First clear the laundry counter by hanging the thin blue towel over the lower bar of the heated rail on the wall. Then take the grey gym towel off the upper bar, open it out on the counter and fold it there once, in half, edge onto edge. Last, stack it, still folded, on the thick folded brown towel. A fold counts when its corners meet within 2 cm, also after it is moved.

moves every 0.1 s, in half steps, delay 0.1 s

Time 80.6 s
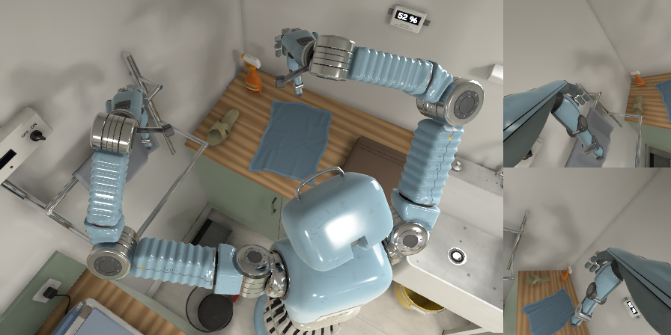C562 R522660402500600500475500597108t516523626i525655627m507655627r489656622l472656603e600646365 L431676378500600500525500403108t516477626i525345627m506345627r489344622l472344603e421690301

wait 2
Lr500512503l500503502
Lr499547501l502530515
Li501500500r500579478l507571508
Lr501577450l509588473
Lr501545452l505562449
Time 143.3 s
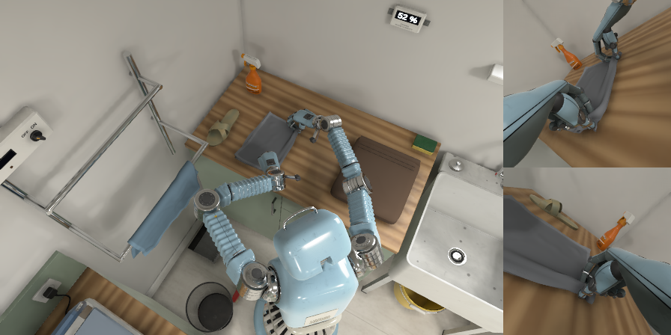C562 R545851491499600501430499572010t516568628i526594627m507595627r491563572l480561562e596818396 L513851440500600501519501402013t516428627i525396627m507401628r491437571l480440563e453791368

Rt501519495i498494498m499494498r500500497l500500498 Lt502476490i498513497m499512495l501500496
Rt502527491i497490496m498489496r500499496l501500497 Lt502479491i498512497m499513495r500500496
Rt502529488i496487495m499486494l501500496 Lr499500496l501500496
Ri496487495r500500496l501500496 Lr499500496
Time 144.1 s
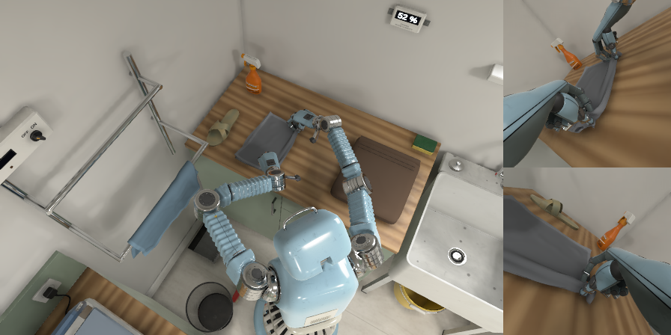C562 R545852491499600501430499572002t515574627i524593627m502592626r491562566l479561556e596818396 L513852440500600501519501402001t516419625i525400626m507402627r490437563l479439556e453791368

R524442495501502502500r499500496l500500497 L517440489504506500500r499499497l501499497e498464501
R541396491502502506500r499500496l500501497 L535396485508510499500e501442502
R554376484505502507500r500501497 L549380477510512498500r499498499l500499498e505438502
R563384480504502505500l500501498 L558390474510514498500r500498499l500499498e512444504
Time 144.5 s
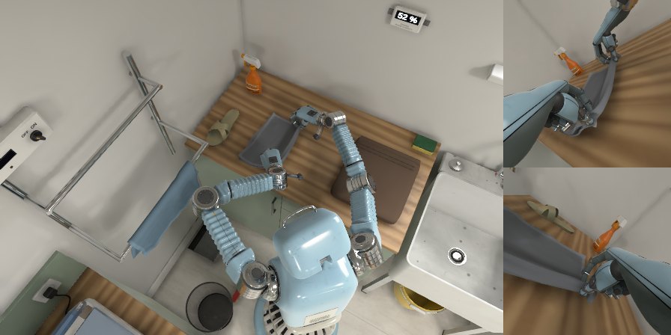C562 R549841490497600501431497573002t515574627i524593627m503592626r490561561l479562553e601816396 L517840439501600505515504401001t516419625i525400626m507402627r490437559l479439552e453785369

R571394479503502503500r500502499 L567398473511516496500l500499499e522448507
R581400476503504503500r499502499 L576404469511518496500
R587406471503504503500r499502499 L583412466511520496500
R593414469501504504500r499502499 L591420463511522494500
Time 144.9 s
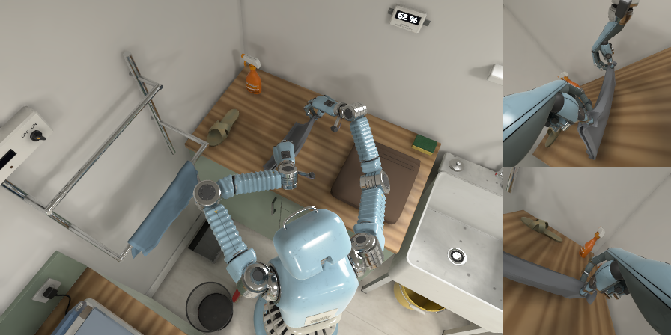C562 R563818485494600504433493574002t515574627i524593627m503593626r491563559l478563551e613809395 L532817433504599513504513401001t516419625i525400627m507402627r490435558l478437551e457774370

R598428465501506502500r500502499 L596432459511522494500e544464513
R603444461501506502500 L601446455509524495500
R608460457501504502500 L606462451507526495500
R609478454500504500500 L607480449507526495500
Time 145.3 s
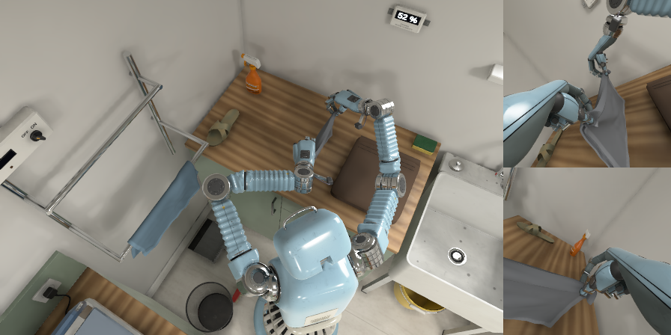C562 R583803478492599506436490576002t515574627i524593627m503593626r490565558l478563551e625805390 L553802426510597520488521403001t517418625i525400627m507402627r491435558l478437551e467767373

R607498451497504499500 L607500444505526496500
R603514450497504499500 L605516445500526496500e566508516
R597524452497504497500 L598528448499526496500e563512513
R590534455495506498500 L588536450499524496500
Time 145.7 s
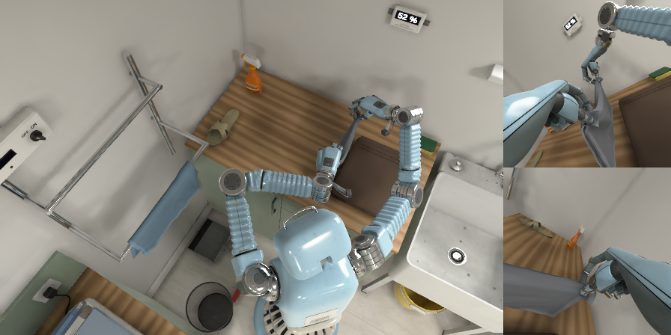C562 R603801469492599506438490578002t515574627i524593627m503593626r490565558l478563551e638805380 L573801417516597521474524407001t517418625i525399627m507402627r491435558l478437551e481767377

R579544459493506498500 L577548454497522497500
R572548464492504497500 L569552457497520497500
R566550466492504497500 L564552459495518498500
R561550468494504496500 L558552461495516498500e537528503
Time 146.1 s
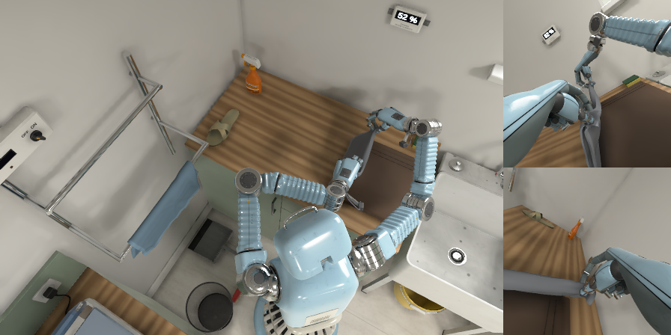C562 R624811459493600502440494580002t515574627i524593627m503593626r490565558l478563551e646810370 L594810406521596516458524412001t518418625i525399627m507403627r491435558l478437551e493773380

R557548470494504496500 L554550462495516498500e535530502
R553542471495504498500 L551548466495516498500e532534501
R550540475495504498500 L547544467495516498500e528534500
R548536475497504497500 L546538468496516495500e527530498
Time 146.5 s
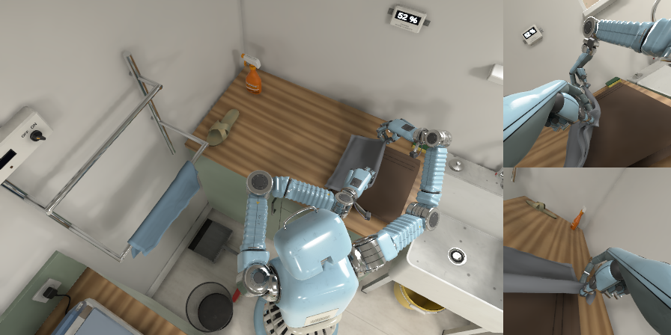C562 R636821452494600498442498582002t514574627i524592627m503592626r490565558l478563551e650814362 L606821400523597510450521416001t518418625i524398627m507403627r491435558l478437551e501779380

R546534476497504497500 L544538468496516495500
R545530477497504497500 L542536469494514496500
R545530477497504497500 L542536469494514496500
R545532477497504497500 L541536467496514495500e528520494
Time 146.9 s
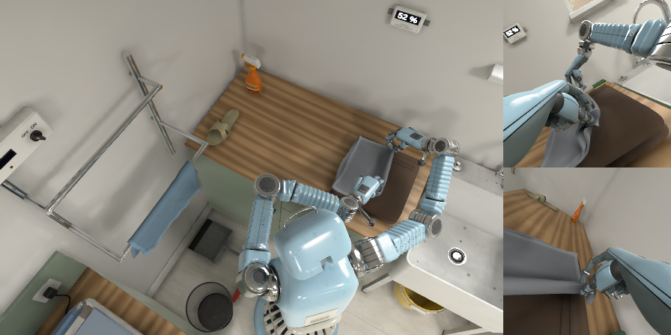C562 R646829446496600496445501583002t514574627i524592627m503592626r490565558l478563551e652817356 L615829394527596505442520421001t518418625i524398627m507403627r491435558l478437551e507786380

R543534479 L541536467496514495500e529496493
R538528481499502496500 L536530471494514496500e528484494
L520518480e514490497
R506502500499502498500
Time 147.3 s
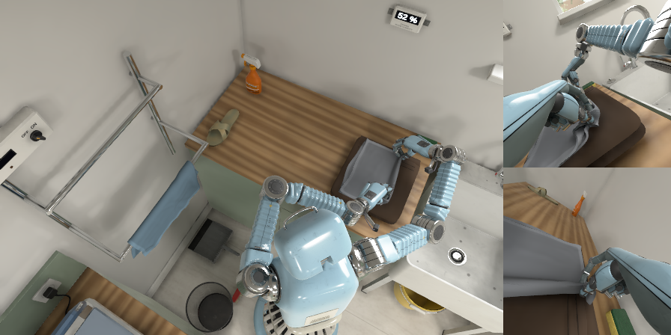C562 R655836441497600494446503584002t514574627i524592627m503592626r490565558l478563551e654818352 L624836389530596500437520425001t518418625i524398627m507403627r491435558l478437551e513786378

hold
hold
R503496501t504524490i498490496m502489496l501500500 Lt500485493i499511496m499511495e500492500
R504494499t503514496i500500499m503498499r500498504l502498503 L499500492t499496498i500504498m500502498r500502503l501500502
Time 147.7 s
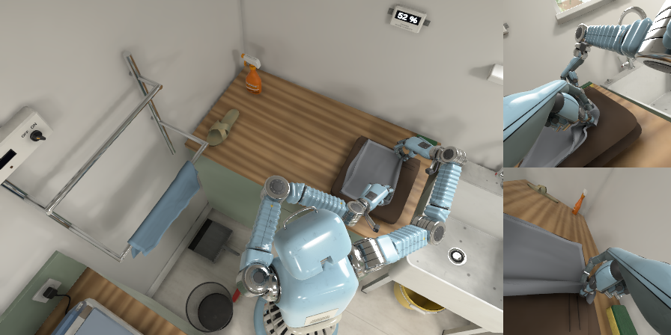C562 R655837441497600494446504584002t514574627i524592626m503592626r490565558l478563551e654818352 L625836389530595500436520426001t518418625i524398627m507403627r491435558l478437551e514786378

R506494498t502499499i502515501m503514501r500499505l502498508 L499498492t498510502i501493500m500489500r500502509l501501505e504480499
R506494498t502495499i501521501m502521501r500500508l501499507 L499498492t498514502i501489500m500484500r500501508l501501506e504474499
R503494497t501493499i501520501m501521501r500500506l501500505 L500498494500502500500t498515501i501489500m500483500r500500506l501501509e504476499
R500496496t500493499m500514500 Lt500510500i501492500m500491501r500500503e504480499
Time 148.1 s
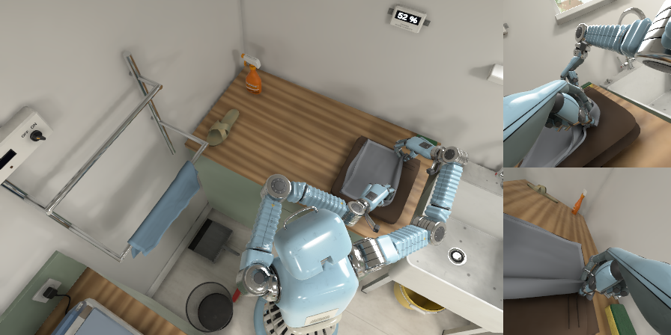C562 R656836440497600494447504585014t517574627i526605627m507604627r491564563l479560557e654818351 L625836388530595499435520426015t517424626i525391627m507394627r491437565l479438556e515782378

R500496496t500495500i500503500m500504500r499500503l501500502 L498496501t500507500i500497500r500500503l501501504e506480498
R502494493t499492501m500499500r499500503l500500502 L500492500t500506501i500501500m500501500r500500503l501500502e501476497
R502486493t499495500l500500502 L499486498t500501500m500501500r500500503e501478497
R502476495t500498498i500501500m500501500r500500503l501500502 L497476499t500501498i500499500m500498500r500500503
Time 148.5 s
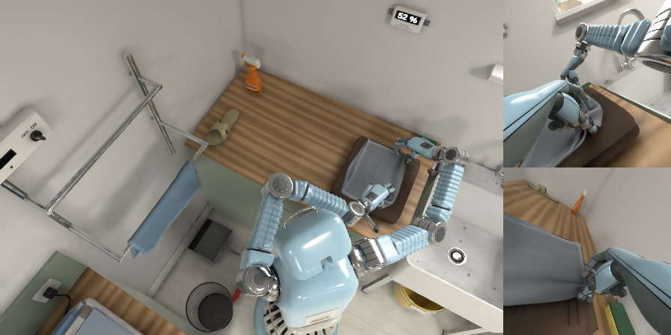C562 R657835440497600494447504585036t516563629i526615628m507616627r490564568l479561560e655818351 L625835388530595499435520426036t516438629i526384627m507385627r491437569l479439562e516777377

R497462499m500501500l501500502 L489464500
R494446502503500501500i500502500m500502500 L479450501i500497500
R489432504504500500500 L464436501502498499500t500501500e466450500
R484420508506500500500 L449426502504496500500i500499500
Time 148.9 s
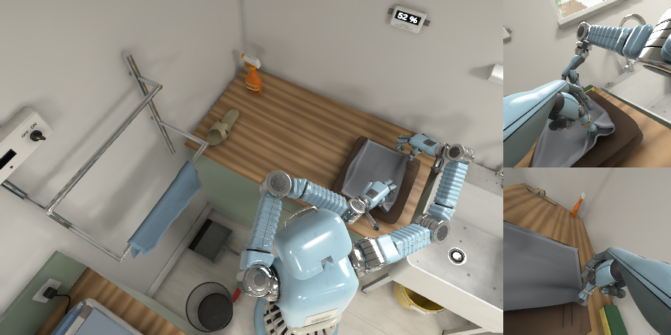C562 R657828439497600495447503585038t516561627i526616628m507616627r490564571l479560563e656814351 L623828388530595499435520426038t516438627i526384627m507383627r491437571l479439563e513772377

R479412512509500501500t500499500 L433418504504496500500
R476406516509500501500 L419412505504494500500e421432489
R473402519511502500500 L410410506504494500500e413426479
R473408519511502502500 L412416505504494500500e413434473
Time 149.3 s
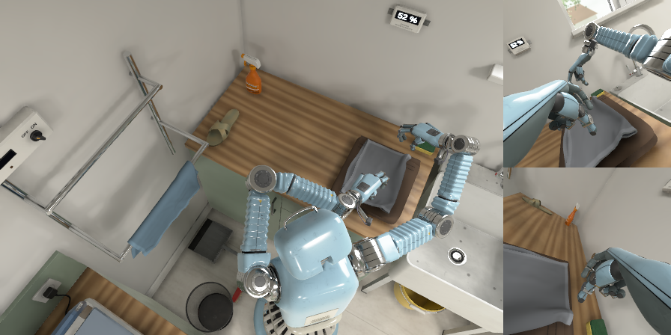C562 R653809442497600500447498585039t516561627i526617628m507617627r490564571l479560563e656806356 L609811389530595504438522425040t516439627i526383627m507383627r491437572l479439563e499758376

R483444511 L443448502503496501500
R495482504 L479482501
R503500501
hold
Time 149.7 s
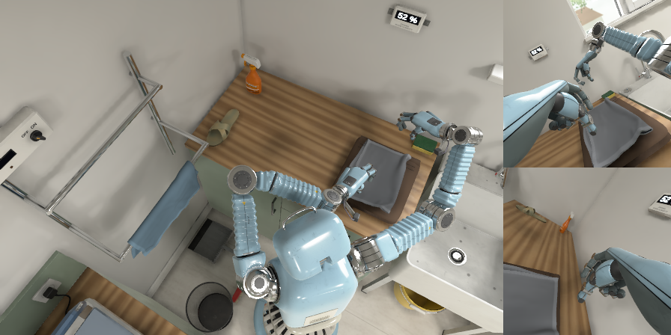C562 R649796445496600505447494585039t516561627i526617628m507617627r490564571l479560563e656800359 L597799390530595507440524423040t516439627i526383627m507383627r491437572l479439563e487749372

hold
hold
R499500498
L500500500
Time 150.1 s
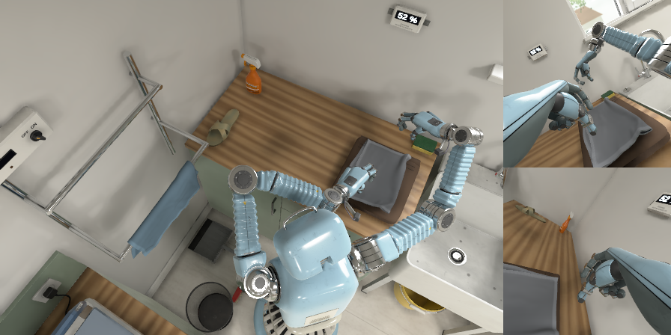C562 R649797445496600505448493585039t516561627i526617628m507617627r490564571l479560563e656800359 L597799390530595506440524423040t516439627i526383627m507383627r491437572l479439563e487749372

hold
hold
hold
hold
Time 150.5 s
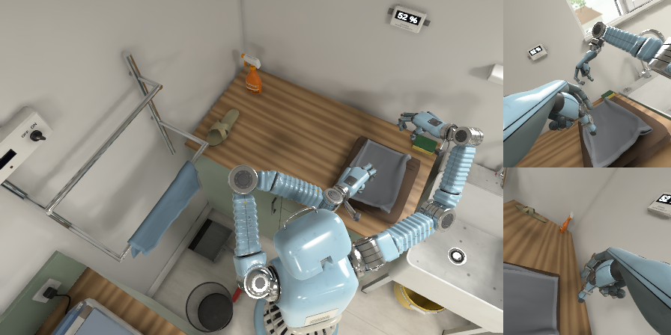C562 R649797445496600505448493585039t516561627i526617628m507617627r490564571l479560563e656800359 L597799390530595507440524423040t516439627i526383627m507383627r491437572l479439563e487749372

hold
hold
hold
hold
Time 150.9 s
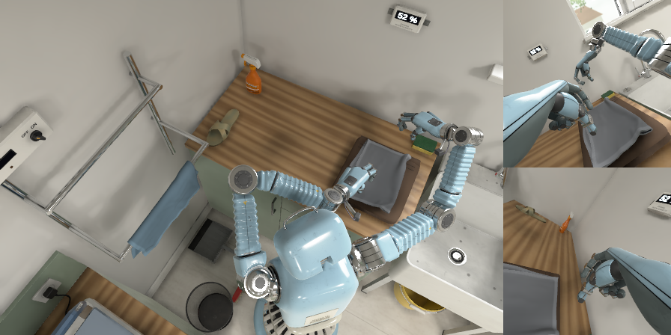C562 R649797445496600505448493585039t516561627i526617628m507617627r490564571l479560563e656800359 L597799390530595507440524423040t516439627i526383627m507383627r491437572l479439563e487749372

done
